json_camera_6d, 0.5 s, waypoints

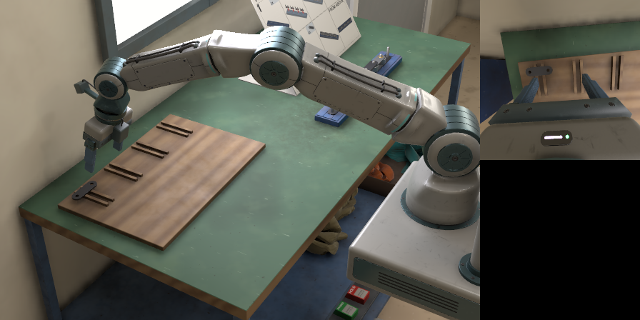R -307 -10 1698, -22 70 68, 52 -50 69, 88. Base. Camera 1058, -2 -82 -58
{"arm": {"position": [-0.307, -0.010, 1.698], "rotation": [-0.825, -0.502, 0.257, 0.521, -0.501, 0.691], "gripper": 0.088}, "base": [0.000, 0.000, 0.000]}

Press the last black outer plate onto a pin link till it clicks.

{"arm": {"position": [-0.359, 0.035, 1.680], "rotation": [-0.823, -0.519, 0.231, 0.514, -0.506, 0.693], "gripper": 0.088}, "base": [0.000, 0.000, 0.000]}
